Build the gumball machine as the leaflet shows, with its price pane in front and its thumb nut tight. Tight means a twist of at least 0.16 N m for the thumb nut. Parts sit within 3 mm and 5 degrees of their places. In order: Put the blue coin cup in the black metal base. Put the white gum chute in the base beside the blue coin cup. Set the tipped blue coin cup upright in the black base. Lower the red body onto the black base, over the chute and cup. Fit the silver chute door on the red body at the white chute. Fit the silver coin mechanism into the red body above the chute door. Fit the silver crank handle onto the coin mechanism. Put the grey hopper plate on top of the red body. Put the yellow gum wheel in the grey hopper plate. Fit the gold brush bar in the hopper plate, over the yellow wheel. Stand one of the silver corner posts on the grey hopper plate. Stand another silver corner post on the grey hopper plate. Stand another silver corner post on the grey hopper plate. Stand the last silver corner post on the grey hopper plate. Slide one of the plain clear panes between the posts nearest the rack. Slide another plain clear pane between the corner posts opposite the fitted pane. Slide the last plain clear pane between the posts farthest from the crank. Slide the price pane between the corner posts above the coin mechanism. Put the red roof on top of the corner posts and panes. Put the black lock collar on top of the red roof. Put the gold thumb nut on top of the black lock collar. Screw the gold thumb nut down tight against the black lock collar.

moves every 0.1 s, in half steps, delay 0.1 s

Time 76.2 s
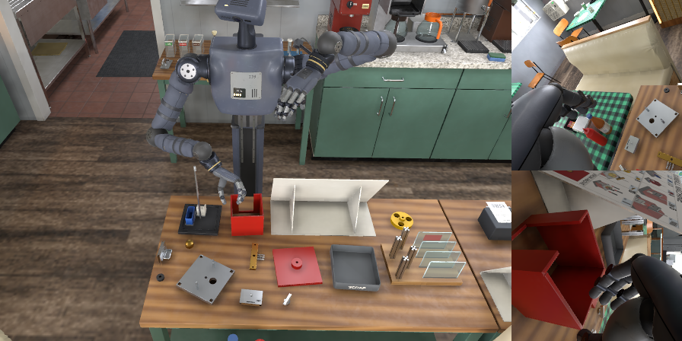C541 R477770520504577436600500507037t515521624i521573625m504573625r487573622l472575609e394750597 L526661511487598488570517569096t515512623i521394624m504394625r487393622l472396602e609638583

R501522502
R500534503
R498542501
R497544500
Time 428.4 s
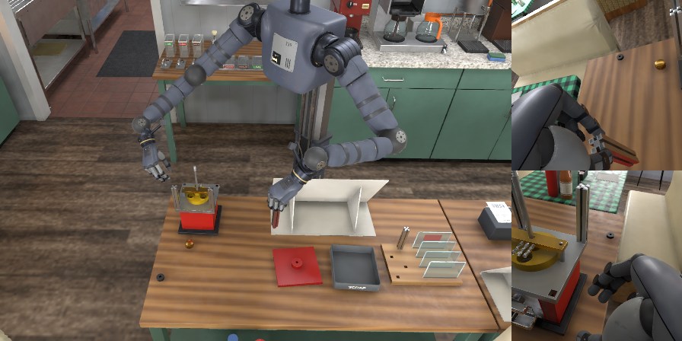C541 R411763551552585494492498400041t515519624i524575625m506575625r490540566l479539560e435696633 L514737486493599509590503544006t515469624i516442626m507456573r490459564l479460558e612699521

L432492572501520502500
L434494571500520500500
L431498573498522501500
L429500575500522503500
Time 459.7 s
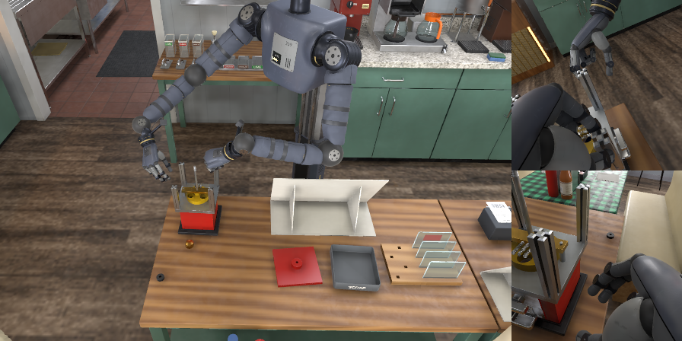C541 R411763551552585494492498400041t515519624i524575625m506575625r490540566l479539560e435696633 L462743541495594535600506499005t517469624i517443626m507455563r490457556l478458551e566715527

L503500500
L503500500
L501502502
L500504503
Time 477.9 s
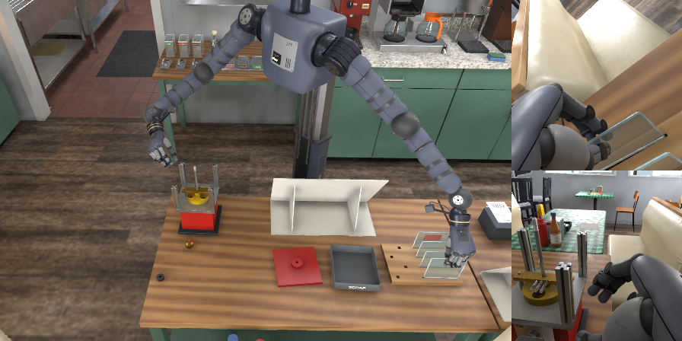C541 R416751556556574464477472407041t515519624i524575625m506575625r490540566l479539560e441704656 L666776458500600498501502600000t516460624i525448626m506447625r490460559l479460553e632694544

L497490500
Li496512495r500499499l500499498
hold
hold
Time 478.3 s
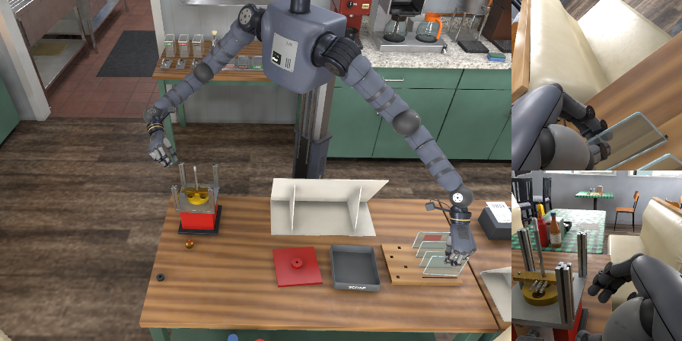C541 R416751556556574464477472407041t515519624i524575625m506575625r490540566l479539560e441704656 L666775458500600498501502600000t515460624i524448626m506447625r490458557l478459551e633694545

L498478501r499499499
L493454501
L478434502500504500500
L462424500500508500500
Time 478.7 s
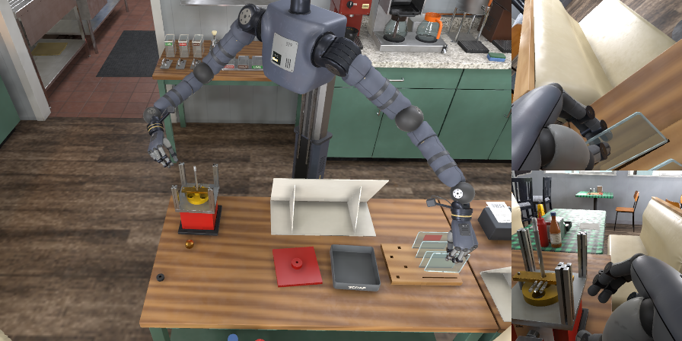C541 R416751556556574464477472407041t515519624i524575625m506575625r490540566l479539560e441704656 L664766458500600498502502600000t515460624i524448626m506447625r490458556l478458551e638690551

L438432499503512500500
L418448499503516500500e515482529
L409462501501516502500e503502526
L408468504501514502500e498508522
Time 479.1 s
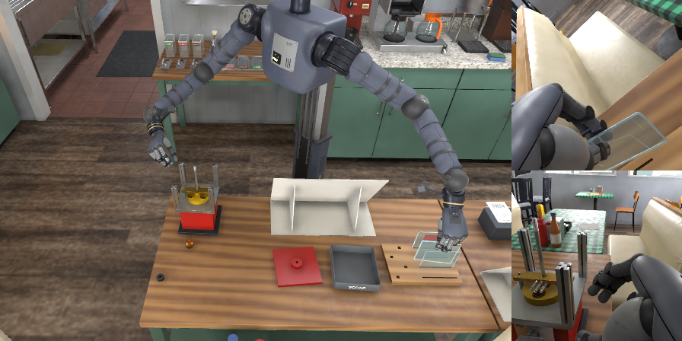C541 R416751556556574464477472407041t515519624i524575625m506575625r490540566l479539560e441704656 L647753458500600499512501599000t515460624i524448626m506447625r490458556l478458551e642685558

L407470505501514502500e488522517
L404470505501514502500
L403470506501514502500
L403470506502514499500
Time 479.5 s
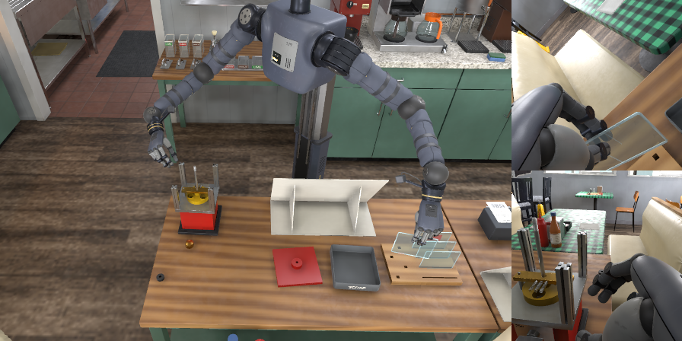C541 R416751556556574464477472407041t515519624i524575625m506575625r490540566l479539560e441704656 L626747459500600500522500597000t515460624i524448626m506447625r490458556l478458551e641688561

L401468505500516500500
L402464502501518502500
L404464505501518502500
L407464505500518500500
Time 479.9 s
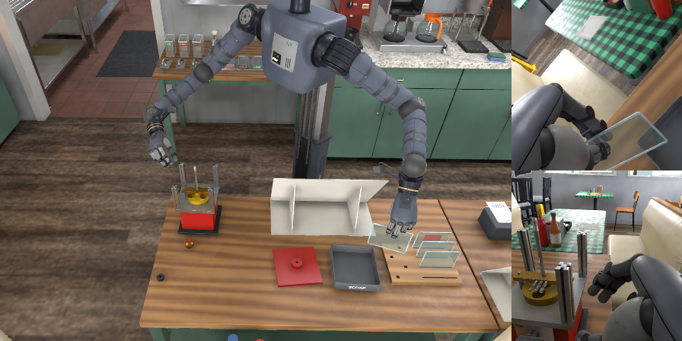C541 R416751556556574464477472407041t515519624i524575625m506575625r490540566l479539560e441704656 L604739460500600500535500594000t515460624i524448626m506447625r490458556l478458551e640688558

L409464501500520500500
L410464500501518502500
L411462507501518502500
L410460513500518500500
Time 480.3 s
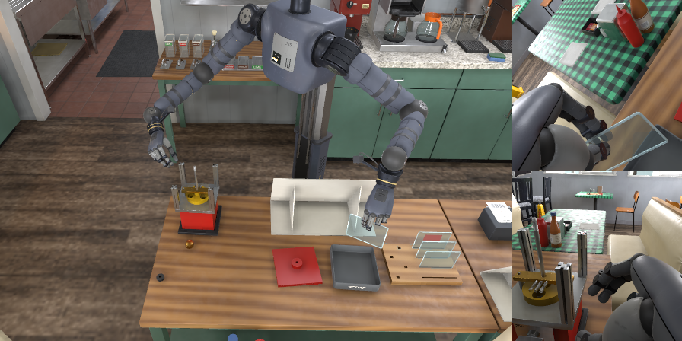C541 R416751556556574464477472407041t515519624i524575625m506575625r490540566l479539560e441704656 L584731461500600500548500588000t515460624i524448626m506447625r490458556l478458551e639687549

L409462514500518500500
L408464513501520502500t503479491i496513494m499508496r500499500
L408468513501520502500
L409472514500518500500
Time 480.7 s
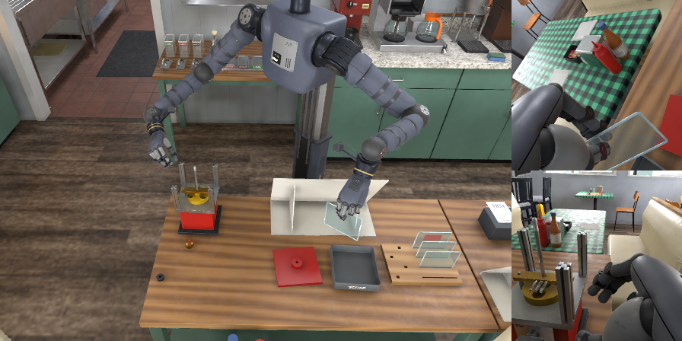C541 R416751556556574464477472407041t515519624i524575625m506575625r490540566l479539560e441704656 L564723465500600500560499580000t515460624i523448626m506447625r490457556l478458551e636685537

L407472515498520501500
L404472518500520503500
L405476525501522502500
L407478534501526502500
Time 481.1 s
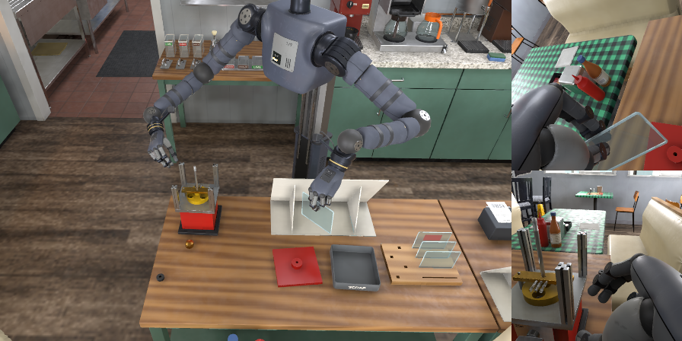C541 R416751556556574464477472407041t515519624i524575625m506575625r490540566l479539560e441704656 L543718469501600500572499570000t515460624i522448626m506447625r490457556l478458551e630680522

L412482540501528502500
L418484548500530500500
L419486559498528501500
L421488568500526503500
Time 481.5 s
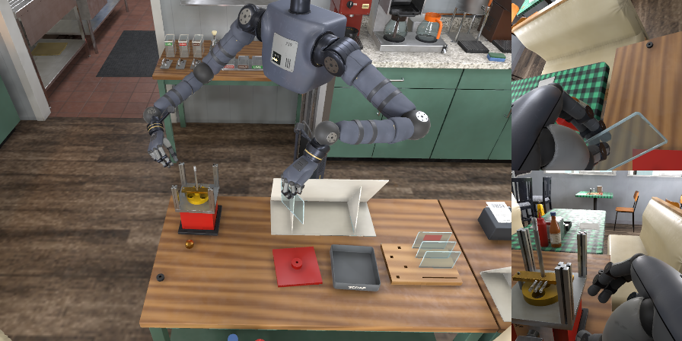C541 R416751556556574464477472407041t515519624i524575625m506575625r490540566l479539560e441704656 L524714480501600500585499553000t515460624i522448626m506447625r490457556l478458551e622674510

L424490571501526502500
L425492573501526502500
L425492570501526502500
L426494567501526502500
